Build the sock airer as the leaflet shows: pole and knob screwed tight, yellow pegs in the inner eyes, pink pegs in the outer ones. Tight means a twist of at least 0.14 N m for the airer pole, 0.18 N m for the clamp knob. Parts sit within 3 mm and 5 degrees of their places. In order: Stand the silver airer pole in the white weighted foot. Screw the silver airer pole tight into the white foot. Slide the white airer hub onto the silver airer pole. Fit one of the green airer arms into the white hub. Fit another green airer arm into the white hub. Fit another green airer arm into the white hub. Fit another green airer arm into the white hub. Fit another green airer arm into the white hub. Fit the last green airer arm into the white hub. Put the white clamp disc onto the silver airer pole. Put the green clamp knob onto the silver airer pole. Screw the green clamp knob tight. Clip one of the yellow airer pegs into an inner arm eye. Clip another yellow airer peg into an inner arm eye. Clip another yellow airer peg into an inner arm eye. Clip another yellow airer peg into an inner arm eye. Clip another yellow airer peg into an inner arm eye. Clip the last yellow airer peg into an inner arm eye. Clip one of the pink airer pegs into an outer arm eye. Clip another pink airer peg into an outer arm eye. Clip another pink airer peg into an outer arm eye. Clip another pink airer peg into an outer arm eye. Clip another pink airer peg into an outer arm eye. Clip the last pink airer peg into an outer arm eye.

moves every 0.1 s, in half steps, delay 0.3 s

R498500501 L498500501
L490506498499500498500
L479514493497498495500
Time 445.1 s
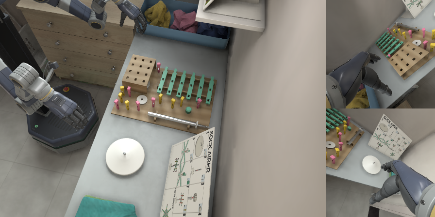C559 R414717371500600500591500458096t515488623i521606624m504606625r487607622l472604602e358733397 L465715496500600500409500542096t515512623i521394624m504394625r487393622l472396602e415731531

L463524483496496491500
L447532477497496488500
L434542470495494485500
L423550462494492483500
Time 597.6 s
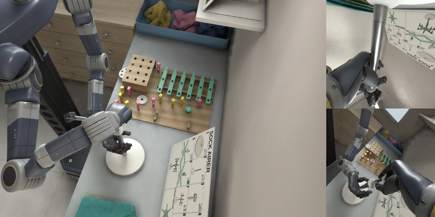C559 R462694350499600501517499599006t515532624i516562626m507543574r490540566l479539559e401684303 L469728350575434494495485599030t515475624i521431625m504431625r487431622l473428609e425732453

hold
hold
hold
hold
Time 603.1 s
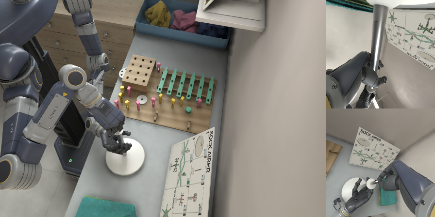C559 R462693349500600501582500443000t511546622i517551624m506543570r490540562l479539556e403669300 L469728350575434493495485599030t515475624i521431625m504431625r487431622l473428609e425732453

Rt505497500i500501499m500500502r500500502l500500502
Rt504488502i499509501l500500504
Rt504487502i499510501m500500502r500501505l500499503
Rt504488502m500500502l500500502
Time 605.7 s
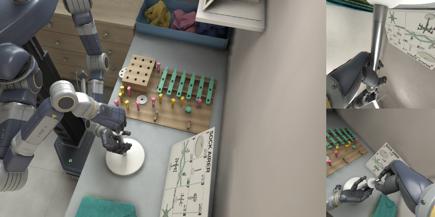C559 R462693349500600501600500508007t515531624i516562625m507543574r490541566l479539559e387684302 L469728350575434494495485599030t515475624i521431625m504431625r487431622l473428609e425732453

hold
R499502502500500500500
hold
hold
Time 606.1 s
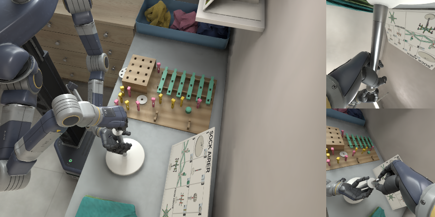C559 R462693349499600502590500543007t515531624i516562625m507543574r490541566l479539559e387688303 L469728350575434493495485599030t515475624i521431625m504431625r487431622l473428609e425732453

hold
R497502503
hold
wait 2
Rt500505500i500496500
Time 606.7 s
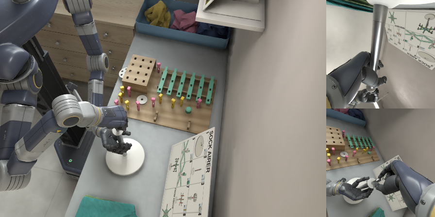C559 R462693349499600502590500543007t515531624i516562625m507543574r490541566l479539559e387688303 L469728350575434494495485599030t515475624i521431625m504431625r487431622l473428609e425732453

hold
Rt500505500i500495500
Rt500504500i501495500
Ri500499500
Rt500504498i501495498r500500499
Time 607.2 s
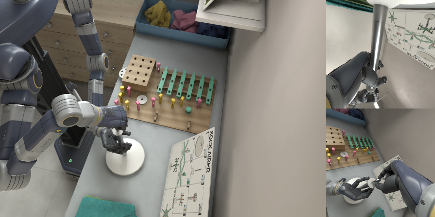C559 R462693349499600502590500543001t515535624i516559625m507543574r490541566l479539559e387688303 L469728350575434494495485599030t515475624i521431625m504431625r487431622l473428609e425732453

Rt501510496i502490496m500500497r500500497l500501498
Rt501514495i502486495l501500497
Ri502487495m500500497r500500497l501500497
R499502502i502487495m500500497r500500497l501500498
Rm500500497r500500497l500500498
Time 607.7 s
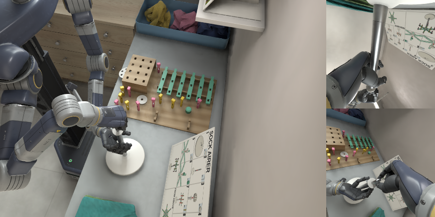C559 R462693349499600502590500543000t515537624i516557625m507544572r490541564l479539558e387688303 L469728350575434494495485599030t515475624i521431625m504431625r487431622l473428609e425732453

Rm500500497r500500497l500500498
Rm500500497r500500497l500500498
hold
Rm500500497r500501497l500501498
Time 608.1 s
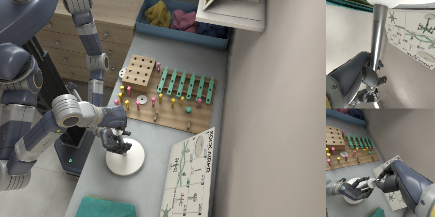C559 R462693349499600502590500543000t515537624i516556625m507544569r490540561l479539555e387688303 L469728350575434494495485599030t515475624i521431625m504431625r487431622l473428609e425732453

hold
hold
Rm500501498r499501499l500501499
hold
hold
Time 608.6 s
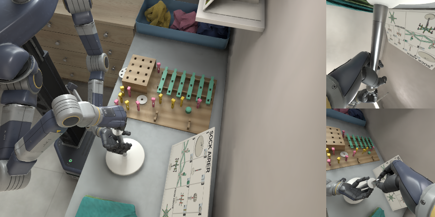C559 R462693349499600502590500543000t515537624i516556625m507544565r491541557l479540552e387688303 L469728350575434494495485599030t515475624i521431625m504431625r487431622l473428609e425732453

Rr500501499l500501499
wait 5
R499502502500502500500
R499502502500510500500
R499502502500518500500
R499502502500522500500
R499502502498522501500
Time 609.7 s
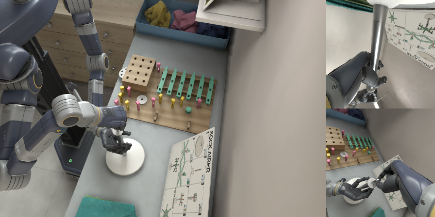C559 R462693349499600502591500541000t515537624i516556625m507545563r490543556l478542551e387688303 L469728350575434494495485599030t515475624i521431625m504431625r487431622l473428609e425732453

R499502502498522501500
R499502502500520500500
R499502502500520500500
R499502502498522501500
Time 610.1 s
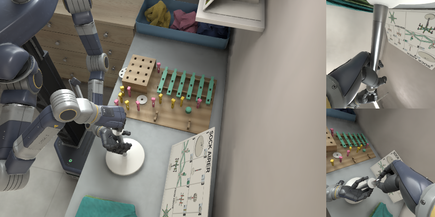C559 R462693349499600502597500526000t514537624i516556625m507545563r490543556l478542551e386687303 L469728350575434494495485599030t515475624i521431625m504431625r487431622l473428609e425732453

R499502502500522500500t504513495
R499502502500520500500
R498502501498520501500
R498502501498522501500
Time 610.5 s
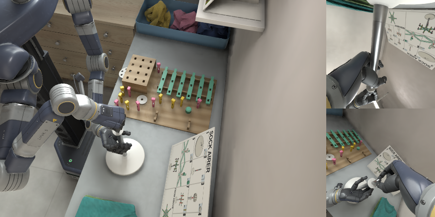C559 R462693350500600502599500510000t513537624i516556625m507545563r490543556l478542551e387685302 L469728350575434494495485599030t515475624i521431625m504431625r487431622l473428609e425732453

R499502502500522500500t505511497i502490497
R499502502500522500500
R499502502500522500500i501490496
R499502502498520501500t506512496
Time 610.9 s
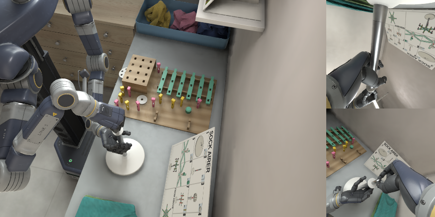C559 R462693349500600502600500494000t513537624i516556625m507545563r490543556l478542551e389683301 L469728350575434494495485599030t515475624i521431625m504431625r487431622l473428609e425732453

R499502502498520501500
R499502504500520500500
R499502504500522500500t506514495i502489496
R499502502500522500500
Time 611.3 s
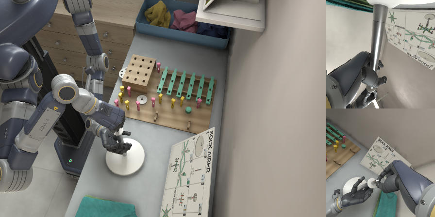C559 R462693349500600501598500478000t514537624i516555625m507545563r490543556l478542551e392680301 L469728350575434494495485599030t515475624i521431625m504431625r487431622l473428609e425732453

R499502502498520501500
R499502502498520501500
R499502504500522500500
R499502504500520500500
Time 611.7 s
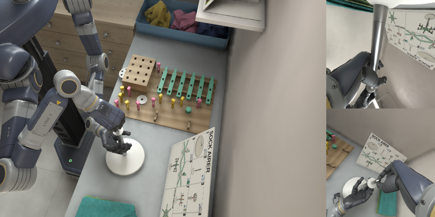C559 R462693349500600501593500462000t513537624i517555625m507545563r490543556l478542551e396677300 L469728350575434494495485599030t515475624i521431625m504431625r487431622l473428609e425732453

hold
hold
hold
R501502504500504500500t507513496
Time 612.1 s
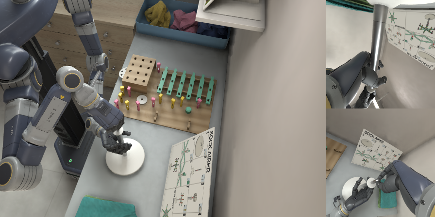C559 R461693349500600501586500449000t514538623i517555625m507545563r490543556l478542551e402674300 L469728350575434493495485599030t515475624i521431625m504431625r487431622l473428609e425732453

R501502504500516500500
R499502504500528500500
R499502504498532501500
R499502504498534501500
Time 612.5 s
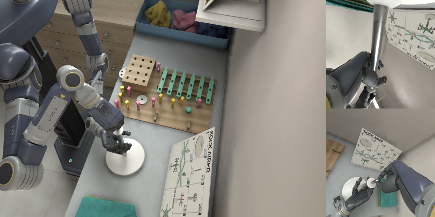C559 R461693349500600501584500446000t514538624i517555625m507545563r490543556l478542551e402674300 L469728350575434493495485599030t515475624i521431625m504431625r487431622l473428609e425732453

R501502504500534500500t499509497i502491497
R499502502500534500500
R499502502500500500500
Rt500510496i501491496
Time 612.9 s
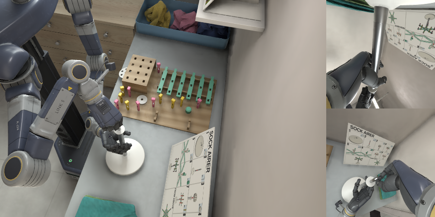C559 R461693349500600500569500427000t518542623i517551624m507545563r490543556l478542551e410667301 L469728350575434494495485599030t515475624i521431625m504431625r487431622l473428609e425732453

Ri501490496
hold
hold
hold
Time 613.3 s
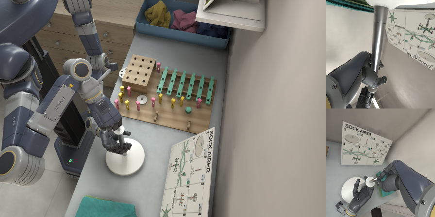C559 R461693349500600500566500425000t516543623i518551624m507545563r490543556l478542551e409659301 L469728350575434493495485599030t515475624i521431625m504431625r487431622l473428609e425732453

R501502504500508500500
R499502502500522500500t499500501i499500501m499499511r500498510l501497509
R499502504500532500500
R501502504500500500500t500501501i499504501
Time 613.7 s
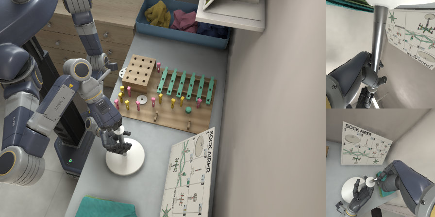C559 R461693349500600500566500424000t516543623i517551624m507545563r490543556l478542551e409659301 L469728350575434494495485599030t515475624i521431625m504431625r487431622l473428609e425732453

R501502502t502502499i501497498
Rt503507497i502491496m500500498r500500498l500501498
Rt504512495i503485494m500500497r500500497l500500497
Rm500500497
